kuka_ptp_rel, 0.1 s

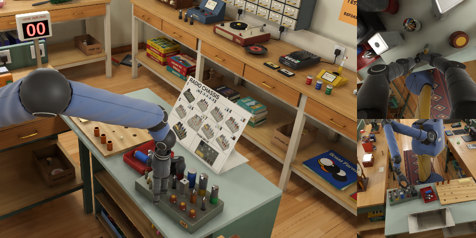R joints 44 139 -82 110 -42 32 -119, 150 -873 81, 21 10 -97, -94 -25 -23, 34, tips 0 -13 174, 15 15 177, -15 72 178. Torso joints 606. Base. Camera -1025 -982 1127, 85 3 -53, 8 -99 6

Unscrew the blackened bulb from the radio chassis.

GRIP(34.4)
SET_thumb({thumb_x 0.0, thumb_y -17.4, thumb_z 5.3})
SET_index({index_x 0.0, index_y 13.1, index_z 3.2})
